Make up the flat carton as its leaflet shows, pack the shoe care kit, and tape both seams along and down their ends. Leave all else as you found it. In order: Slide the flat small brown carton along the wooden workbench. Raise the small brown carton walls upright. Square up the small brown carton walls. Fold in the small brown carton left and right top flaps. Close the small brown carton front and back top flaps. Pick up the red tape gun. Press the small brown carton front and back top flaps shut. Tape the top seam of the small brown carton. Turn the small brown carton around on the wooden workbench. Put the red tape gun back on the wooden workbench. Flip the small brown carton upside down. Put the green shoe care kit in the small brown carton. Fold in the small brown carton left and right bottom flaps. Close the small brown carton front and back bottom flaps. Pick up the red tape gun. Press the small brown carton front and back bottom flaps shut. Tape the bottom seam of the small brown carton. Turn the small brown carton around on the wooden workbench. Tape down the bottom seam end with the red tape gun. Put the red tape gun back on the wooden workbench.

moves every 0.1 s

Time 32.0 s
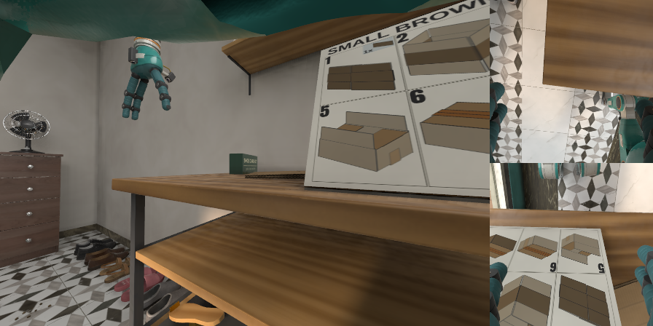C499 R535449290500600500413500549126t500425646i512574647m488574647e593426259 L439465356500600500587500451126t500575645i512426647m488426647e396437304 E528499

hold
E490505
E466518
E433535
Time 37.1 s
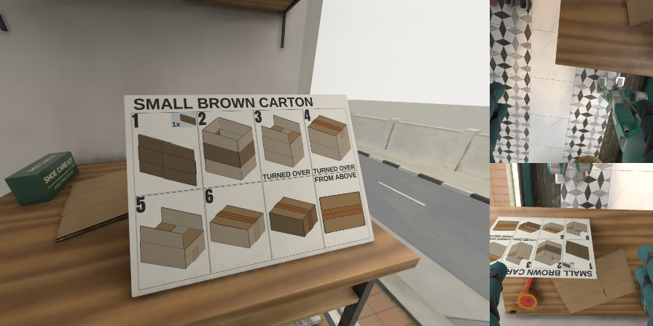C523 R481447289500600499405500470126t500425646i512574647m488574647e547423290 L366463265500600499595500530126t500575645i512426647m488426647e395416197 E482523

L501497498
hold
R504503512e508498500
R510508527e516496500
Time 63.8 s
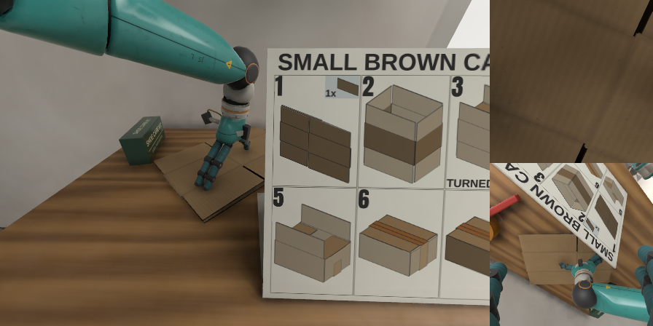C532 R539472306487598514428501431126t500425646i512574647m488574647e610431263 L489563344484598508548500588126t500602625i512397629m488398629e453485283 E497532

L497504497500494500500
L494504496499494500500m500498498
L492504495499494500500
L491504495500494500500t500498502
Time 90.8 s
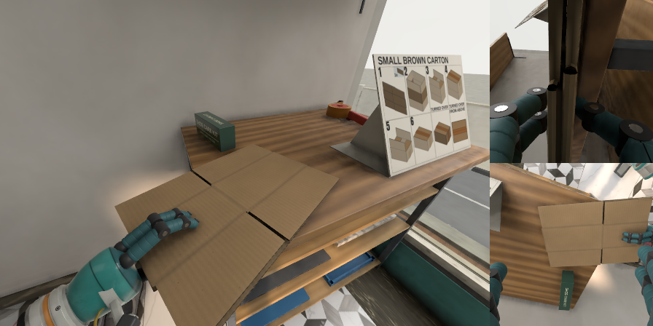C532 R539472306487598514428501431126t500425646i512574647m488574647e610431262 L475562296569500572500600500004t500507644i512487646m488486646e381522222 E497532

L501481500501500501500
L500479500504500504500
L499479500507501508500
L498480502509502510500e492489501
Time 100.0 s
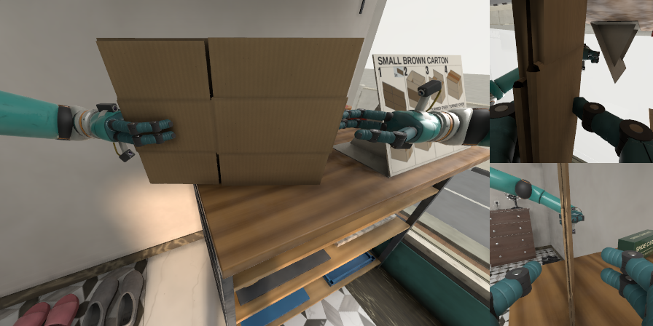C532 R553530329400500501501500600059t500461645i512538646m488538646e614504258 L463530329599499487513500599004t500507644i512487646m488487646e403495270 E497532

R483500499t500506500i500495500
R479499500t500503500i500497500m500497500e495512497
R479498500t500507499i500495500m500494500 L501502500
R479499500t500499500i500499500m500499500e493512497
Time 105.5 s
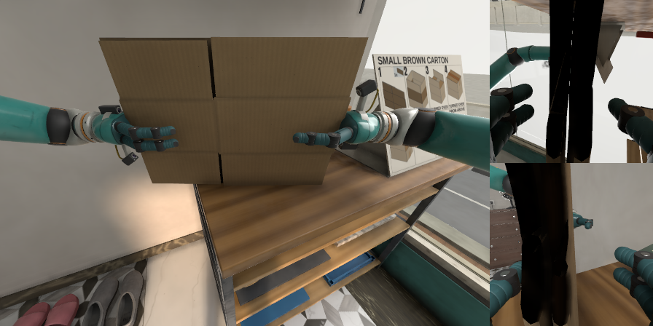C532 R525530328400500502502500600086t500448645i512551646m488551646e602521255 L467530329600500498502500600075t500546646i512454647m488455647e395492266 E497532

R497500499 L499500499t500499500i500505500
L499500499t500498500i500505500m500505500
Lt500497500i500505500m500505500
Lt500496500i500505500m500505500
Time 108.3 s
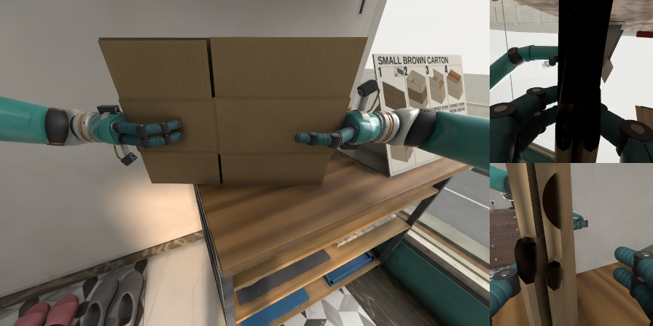C532 R527530328400500502502500600086t500448645i512551646m488551646e603521255 L466530328600500498502500600008t500511646i512486647m488486647e395492266 E497532

R530494500 Lt500477486i500520491m500520491
R522483500 Lt500474484i500522489m500521490
R512474500
R507472500 Lt500475485i500521490
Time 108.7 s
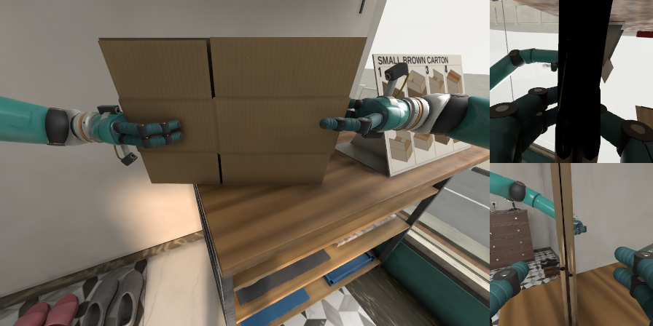C532 R535522328400500502502500600086t500448645i512551646m488551646e608518253 L466530328600500498502500600005t500509645i512488646m488488646e395492266 E497532

R507471501500500497500e515482502
R507469501500500490500
R508468500500500485500
R508468500500500483500
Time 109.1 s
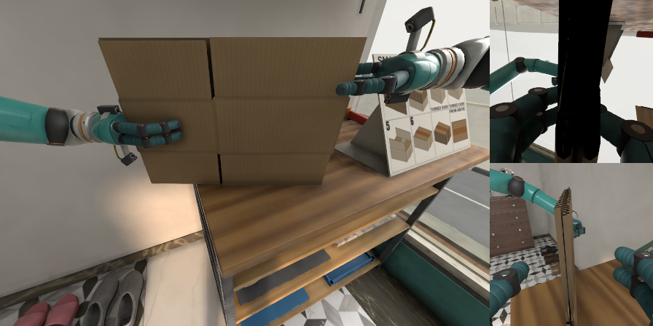C532 R538509328401516502502500600086t500448645i512551646m488551646e616507255 L466530328600500498502500600005t500509645i512488646m488488646e395492266 E497532

R508469500500500483500
R507468499500500483500
R503471499499500483500
R495477500499499484500
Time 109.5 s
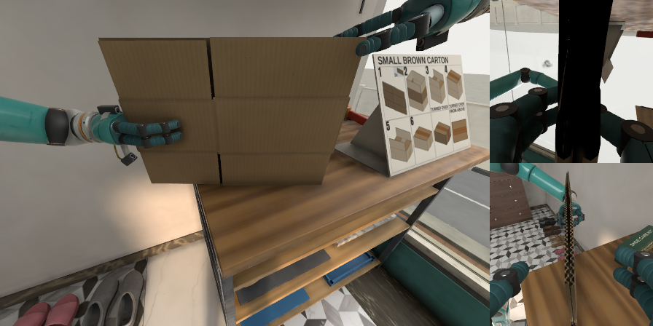C532 R540496328409541502502500600086t500448645i512551646m488551646e621490258 L466530328600500498502500600005t500509645i512488646m488488646e395492266 E497532

R489483501500499485500
R487485500500500485500
R487484500500500486500
R488484500500500486500
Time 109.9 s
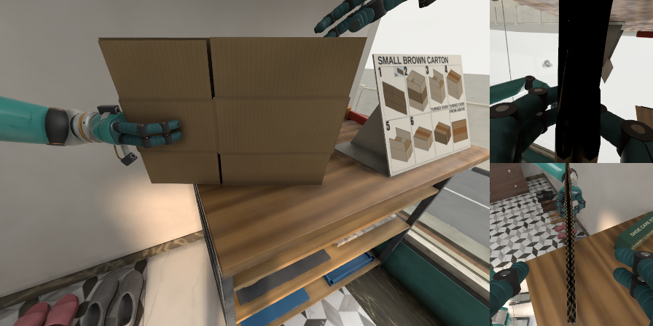C532 R535490328420560501501500600086t500448645i512551646m488551646e618479264 L466530328600500498502500600005t500509645i512488646m488488646e395492266 E497532

R488485501500500485500e488472515
R488485501500500485500
R488485501500500486500
R487485501500500486500
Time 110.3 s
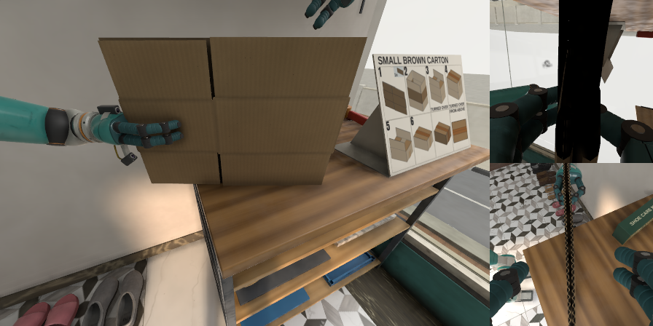C532 R530484328435576501501500600086t500448645i512551646m488551646e612467271 L466530328600500498502500600005t500509645i512488646m488488646e395492266 E497532

R483488500500500485500
R476493499500500484500
R477498499501500486500
R487500499
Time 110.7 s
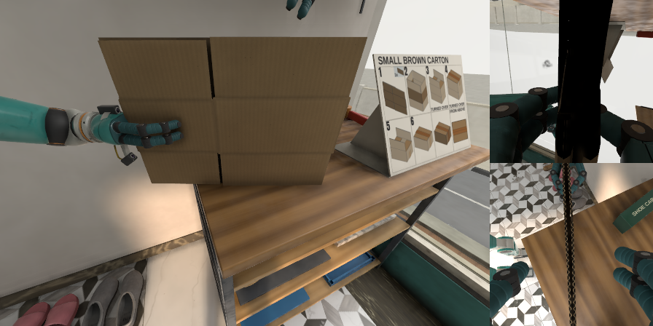C532 R522482328452588501501500600086t500448645i512551646m488551646e601459279 L466530328600500498502500600005t500509645i512488646m488488646e395492266 E497532

R498500500500500498500
hold
hold
R485500500500500493500t500509500i500492500m500492500
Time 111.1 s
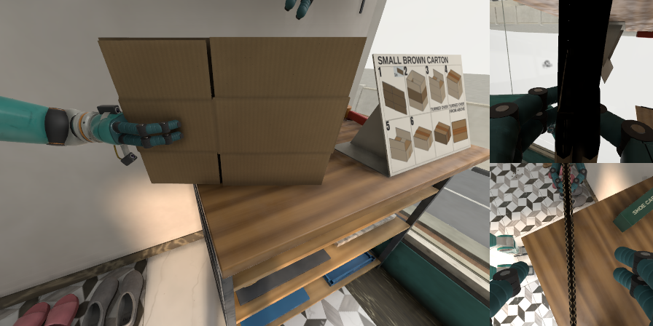C532 R522482328453588501502500600085t500448645i512551646m488551646e600458279 L466530328600500498502500600005t500509645i512488646m488488646e395492266 E497532

R471500500500500486500t500514500i500487500m500487500
R465501500500500483500i500488500m500488500
R467502500500501483500t500506500i500488500m500488500
R468501500500500484500t500504500i500488500m500488500
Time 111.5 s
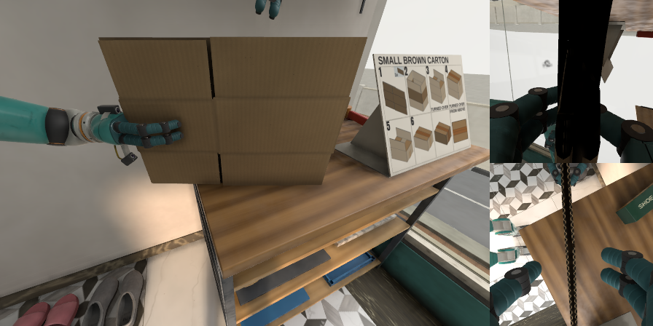C532 R508482328476597500502500600057t500461645i512536646m488536646e582451286 L466530328600500498502500600005t500509645i512488646m488488646e395492266 E497532

R468501500500500484500t500511500i500488500m500488500
R467501500500500483500t500512500i500488500m500488500
R470500499501500484500t500512500i500495500m500495500
R482500499501500490500t500505500i500495500m500495500
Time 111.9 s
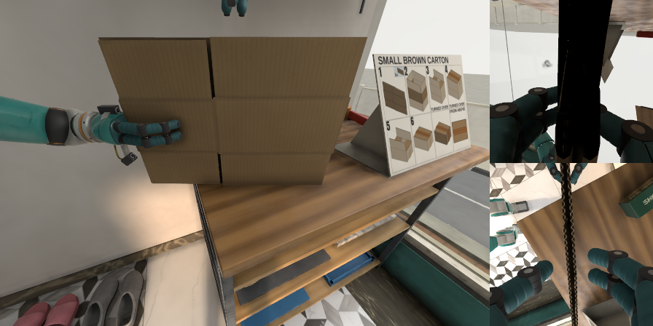C532 R495483328499600500501500600033t500474645i512524647m488524647e557445288 L466530328600500498502500600005t500509645i512488646m488488646e395492266 E497532

R494500499t500505500i500497500m500497500
Rt500505499i500495499m500495499
Rt500502500i500498500m500498500
Rt500506498i500496499m500496499
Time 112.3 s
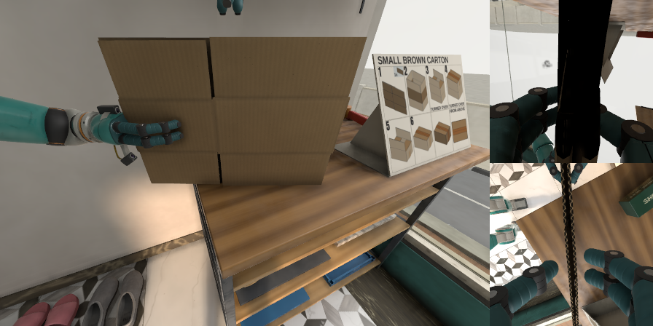C532 R495483328500600500502500600025t500478645i512521646m488520646e554444288 L466530328600500498502500600005t500509645i512488646m488488646e395492266 E497532

R500503500t500504501i500496501m500496501
R500506501
R500507501t500503501i500496501m500496501e502500500
R500507500t500505500i500495500m500495500
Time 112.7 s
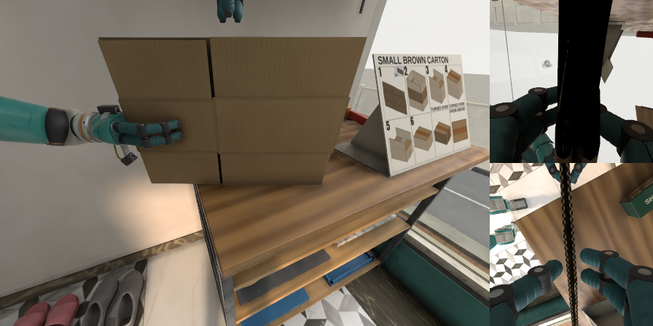C532 R495485328500600500502500600016t500483646i512516647m488516647e555445288 L466530328600500498502500600005t500509645i512488646m488488646e395492266 E497532

R501506500t500506500i500494500m500494500
R501507500t500505500i500494500m500494500
R500507500t500505500i500494500m500494500
R500506500t500505500i500494500m500494500
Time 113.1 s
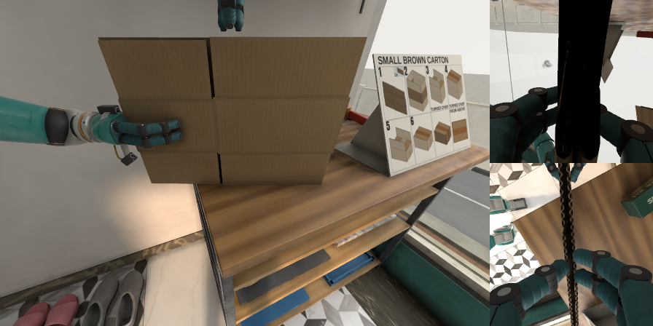C532 R495488328500600500502500600002t500490646i512509647m488509647e556446288 L466530328600500498502500600005t500509645i512488646m488488646e395492266 E497532

R500504500t500505500i500494500m500494500
Rt500507497i500494497m500494497
Rt500517491i500486493m500486493
Rt500524485i500480489m500480489
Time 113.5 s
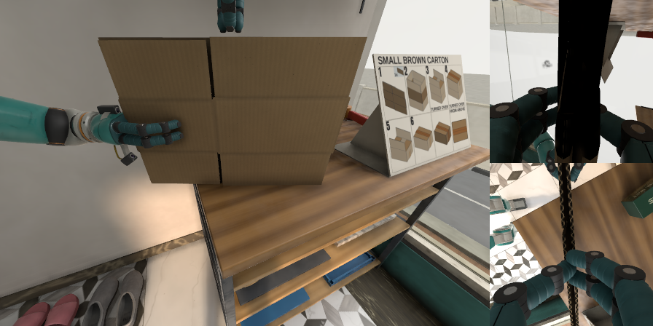C532 R495489328500600500502500600000t500497643i512503645m488503645e556447288 L466530328600500498502500600005t500509645i512488646m488488646e395492266 E497532

Rt500524485i500480490m500480490
hold
hold
Ri500483490m500483490
Rt500520488i500484491m500484491
Rt500519488
Ri500485491m500485491
Rt500517489i500486492m500486492
Rt500518489i500485492m500485492
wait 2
Rt500517490i500486493m500486493
hold
Rt500516491i500487493m500487493
Rt500514492i500489494m500489494
Rt500513492
hold
Rt500514492
Rt500515491i500488493m500488493
hold
Rt500516491i500487493m500487493
Rt500518489i500486492m500486492
Rt500517490i500486493m500486493
Ri500487493m500487493
Rt500516491 Lt500476486i500522489m500521490
R500501500t500515491i500488493m500488493
R500502501i500488494m500488494
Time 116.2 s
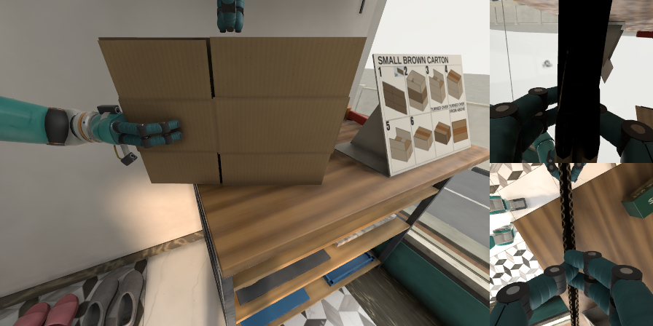C532 R495489328500600500502500600000t500498643i512501645m488501645e556447288 L466530328600500498502500600005t500509645i512488646m488488646e395492266 E497532

R500503501
R500503500i500487493m500487493
R500503500t500514492i500488494m500488494
R500503500
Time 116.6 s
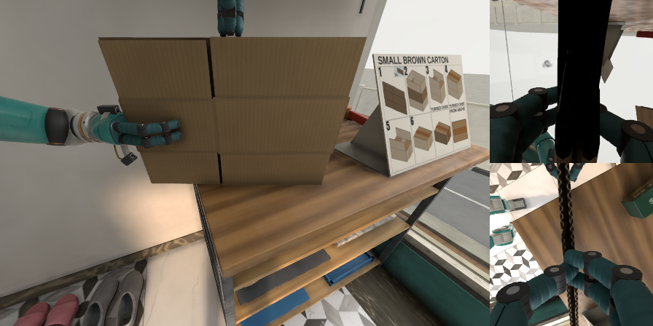C532 R495490328500600500502500600000t500498643i512501645m488501645e556448289 L466530328600500498502500600005t500509645i512488646m488488646e395492266 E497532

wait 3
Rt500513493i500490495m500490495
Rt500502497i500499498m500499498
Rt500486501i500514501m500514501
Rt500481502i500519501m500519501
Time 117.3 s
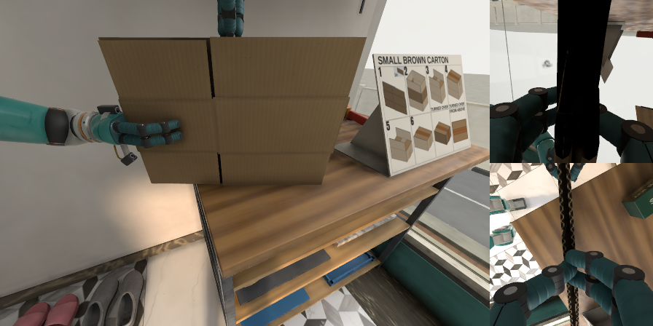C532 R495490328500600500502500600000t500496643i512504645m488504645e556448289 L466530328600500498502500600005t500509645i512488646m488488646e395492266 E497532

Rt500479503i500520502m500520502
Ri500516501m500516501
Ri500509500m500508500
Rt500498500i500503500m500503500
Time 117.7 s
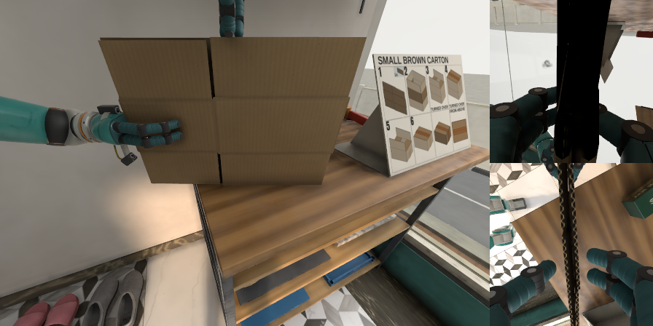C532 R495490328500600500502500600032t500475646i512524646m488524646e556448289 L466530328600500498502500600004t500510645i512488646m488488646e395492266 E497532

Rm500499500
Ri500499500m500499500
hold
hold
R500501500
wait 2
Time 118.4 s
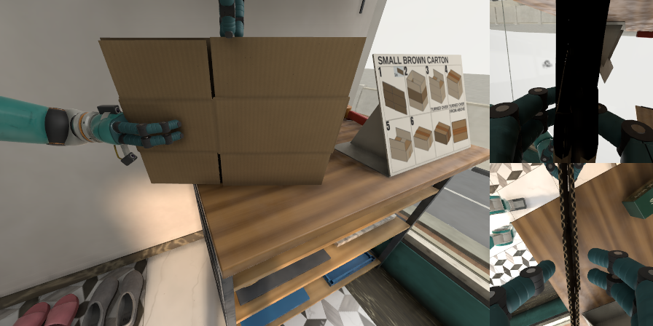C532 R495491328500600500502500600032t500475646i512524646m488524646e556448289 L466530328600500498502500600004t500510645i512488646m488488646e395492266 E497532

hold
R500495501
R501490502
R500492501
hold
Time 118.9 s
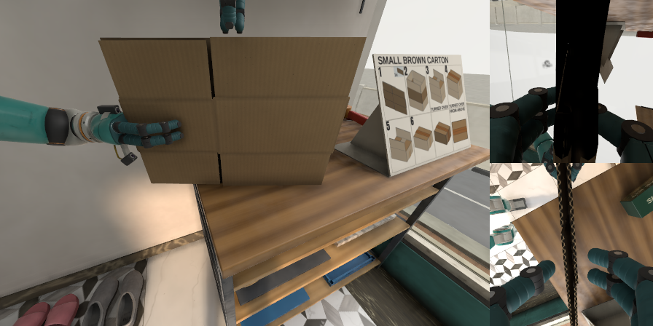C532 R495488329500600500502500600032t500475646i512524646m488524646e556447288 L466530328600500498502500600004t500510645i512488646m488488646e395492266 E497532

hold
hold
Rt500505500i500495500m500495500
hold
Rt500505500i500495500m500495500
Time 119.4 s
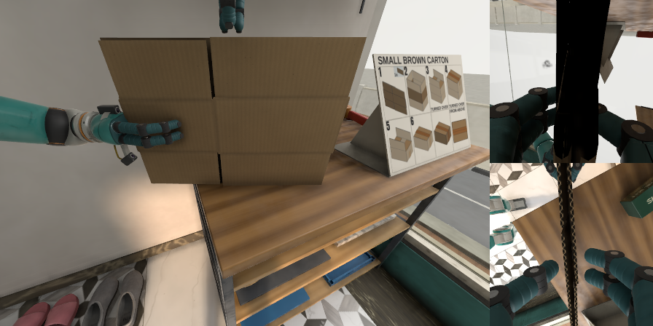C532 R495488329500600500502500600024t500479646i512521646m488520646e556447288 L466530328600500498502500600004t500510645i512488646m488488646e395492266 E497532

Rt500505500i500495500m500495500
Rt500505500i500495500m500495500
Rt500505500i500495500m500495500
Rt500505500i500495500m500495500
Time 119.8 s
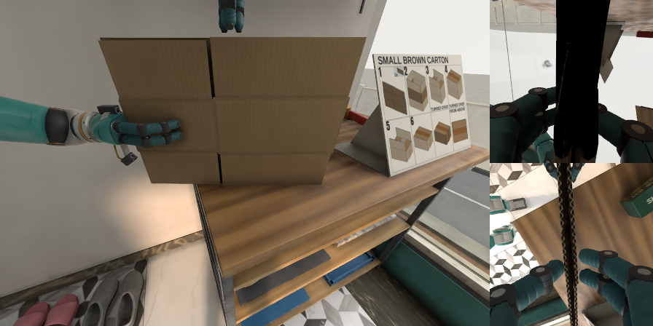C532 R495488329500600500502500600013t500485646i512515647m488515647e556447288 L466530328600500498502500600004t500510645i512488646m488488646e395492266 E497532

Rt500505500i500495500m500495500
Rt500505500i500495500m500495500
Rt500505500i500495500m500495500
Rt500505500i500495500m500495500
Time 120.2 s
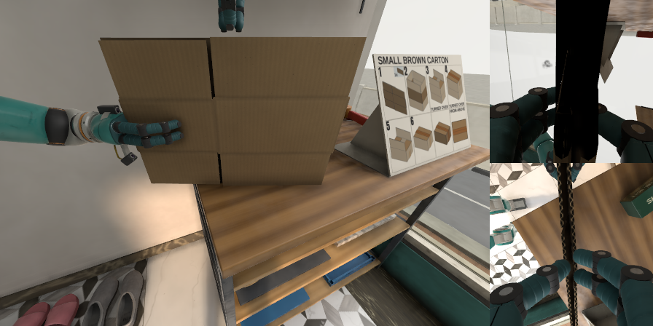C532 R495488329500600500502500600001t500491646i512509647m488509647e556447288 L466530328600500498502500600004t500510645i512488646m488488646e395492266 E497532

Rt500504500i500495500m500495500
Rt500503499i500498499m500498499
Rt500511494i500492496m500491496
Rt500520488i500485492m500485492
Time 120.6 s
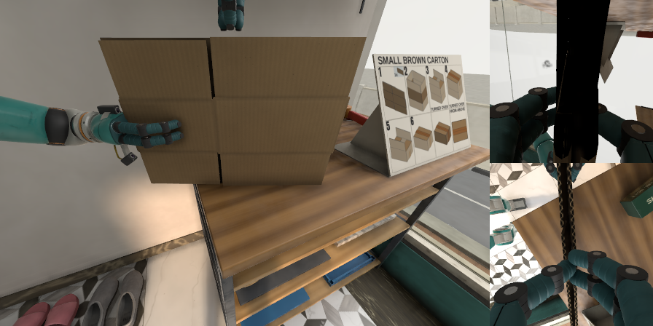C532 R495488329500600500502500600000t500497644i512504645m488504645e556447288 L466530328600500498502500600004t500510645i512488646m488488646e395492266 E497532

Rt500525484i500480490m500480490
Rm500481490
Rt500521486
R500502500
R500504500
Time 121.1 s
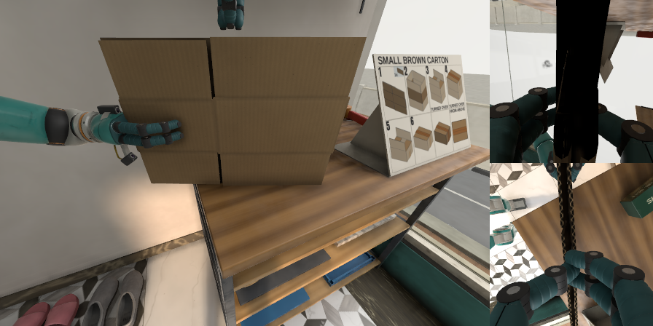C532 R495488329500600500502500600000t500500643i512502645m488502645e556447288 L466530328600500498502500600005t500510645i512488646m488488646e395492266 E497532

R500506500
R500506500
R500505500
R500504500
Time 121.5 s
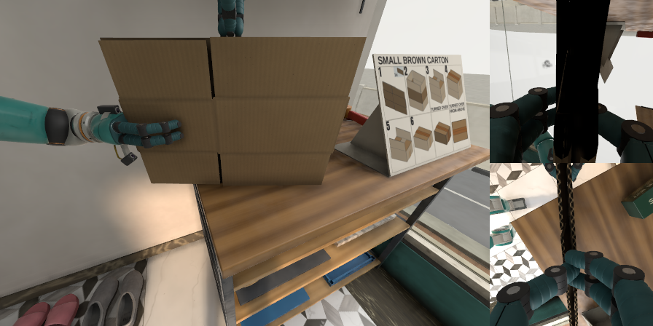C532 R495490329500600500502500600000t500500643i512502645m488502645e556448289 L466530328600500498502500600004t500510645i512488646m488488646e395492266 E497532

R501504500
hold
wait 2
Rt500517489i500487493m500487493
R501504501t500501497i500501498m500501498
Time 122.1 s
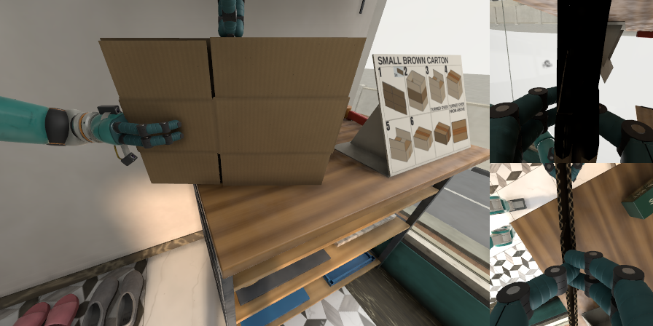C532 R495491329500600500502500600000t500499643i512502644m488502645e556448289 L466530329600500498502500600004t500510645i512488646m488488646e395492266 E497532

Rt500481502i500516501m500516501
Rt500480502i500521502m500519502
Rt500477503i500520503m500520503
Rt500481503i500518503m500519503
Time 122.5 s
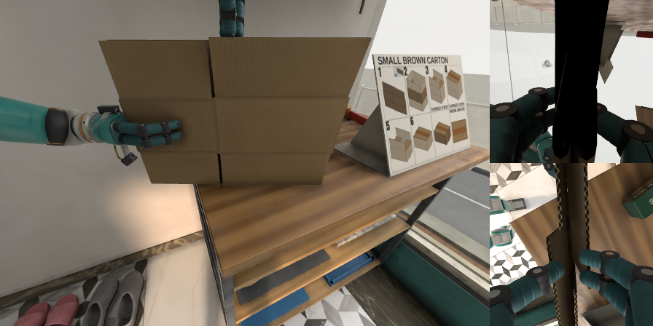C532 R495491329500600500501500600019t500481643i512517645m488517645e556449289 L466530328600500498502500600004t500510645i512488646m488488646e395492266 E497532

Rt500483502i500515502m500516502
Rt500486502i500514502m500514502 L500500501
Rt500488502m500512501
Rt500493502i500506502m500506501
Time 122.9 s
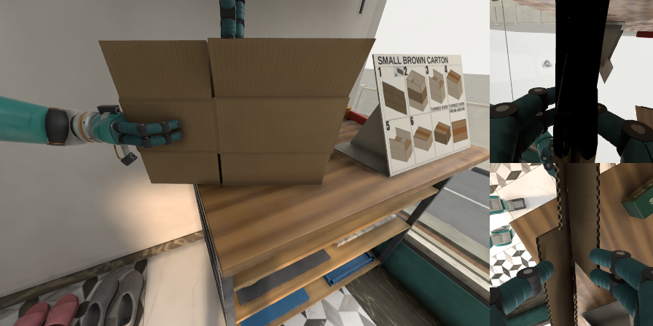C532 R495491329500600500501500600036t500473644i512527646m488527646e556449289 L466530329600500498502500600004t500510645i512488646m488488646e395492266 E497532

Rt500502500i500498500m500497500
Rt500509498i500492499m500491499
Rt500515496i500488497m500487497
Rt500509498i500492499m500492499
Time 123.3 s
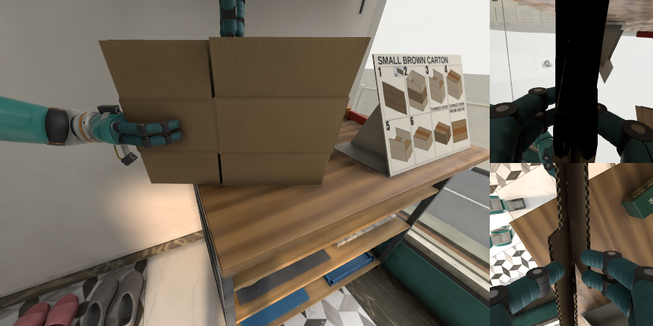C532 R495491329500600500502500600012t500487641i512515643m488516643e556449289 L466530329600500498502500600004t500510645i512488646m488488646e395492266 E497532

Rt500500501i500500501m500500501
Rt500493503i500505502m500505502
R500503500t500491503i500508502m500507502
R500504500t500491503i500508502m500507502
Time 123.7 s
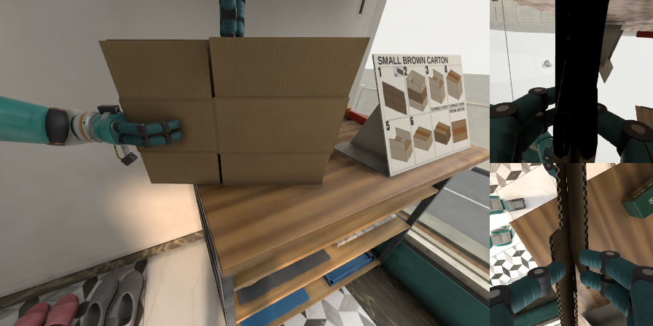C532 R495491329500600500502500600015t500485642i512516644m488517644e556449289 L466530329600500498502500600004t500510645i512488646m488488646e395492266 E497532

Rt500491503i500507502m500507502
R500505500i500506502
Rt500493503m500505502
Ri500505502m500505502
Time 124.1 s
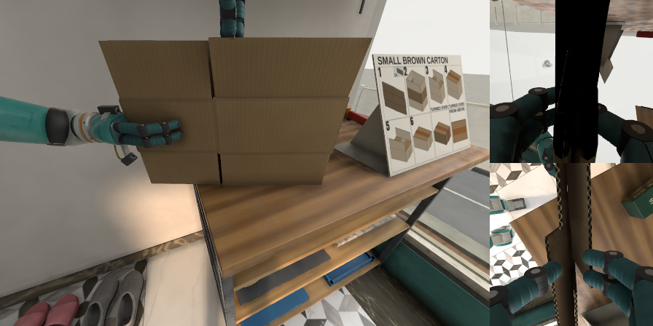C532 R495491329500600500501500600021t500482643i512519645m488519645e556449289 L466530329600500498502500600004t500510645i512488646m488488646e395492266 E497532

Rt500493502i500505502
hold
hold
Rt500493502i500506502m500506502
